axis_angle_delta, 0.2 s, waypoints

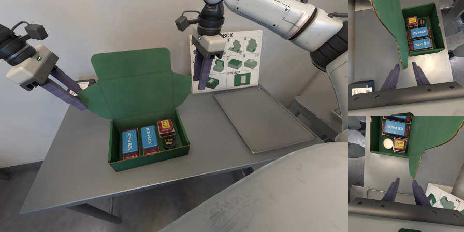R 488 -319 207, 5 0 -100, 97 -22 4, 44. L 592 77 191, -4 -36 -93, -97 22 -5, 44. Base. Head -27 47. Camera 141 -37 491, 61 -31 -73, -46 -89 0

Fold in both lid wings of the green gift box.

right position: 2.2 2.9 0.1; rotation: -0.42 -0.70 0.58 0.7
left position: 0.0 0.1 0.0; rotation: -0.95 -0.32 0.04 0.2
base: 0.0 0.0 0.0
